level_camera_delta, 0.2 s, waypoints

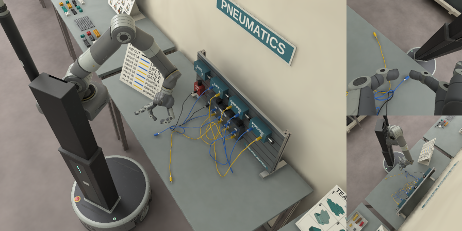R -115 1323 1076, -29 84 -45, -91 -10 40, 23, tips 0 -24 158, 30 125 157, 0 22 160, -30 125 157. Base. Camera 1515, -2 76 64, 100 2 0

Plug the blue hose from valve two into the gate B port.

R496518513503532497499t500501499i500500500m500500500 B500500500
